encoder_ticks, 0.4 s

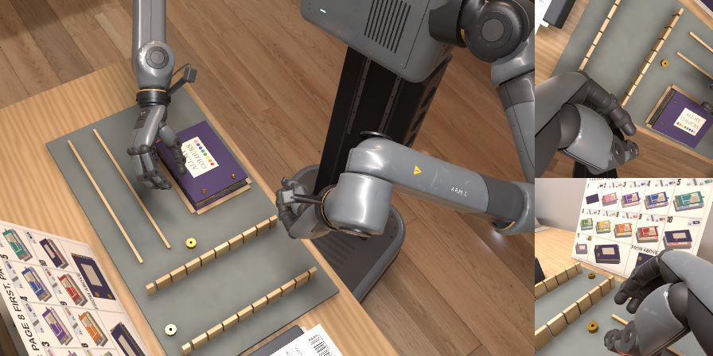R joints 9 77 -50 114 -47 -1 156, 474 -147 121, 7 68 -73, 99 4 13, 31, tips 17 23 124, 26 71 125, 6 71 125, -13 40 66. L joints 30 57 -23 125 99 -91 111, 432 85 257, -50 -79 -36, -34 -20 92, 5, tips 17 -36 124, 24 -58 124, 6 -58 124, -14 -58 121. Torso joints 731. Camera 903 357 1091, -47 -31 -83, -63 77 6
2147,2927,1478,3342,1512,2038,3826,31,17,23,124,26,71,125,6,71,125,-13,40,66,2387,2700,1781,3465,3173,1010,3313,5,17,-36,124,24,-58,124,6,-58,124,-14,-58,121,731

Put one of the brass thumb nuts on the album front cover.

2273,2945,1393,3310,1505,2126,3730,31,17,23,124,26,71,125,6,70,125,-13,40,66,2387,2700,1781,3465,3173,1009,3312,5,17,-36,123,24,-57,124,6,-58,125,-14,-58,121,731
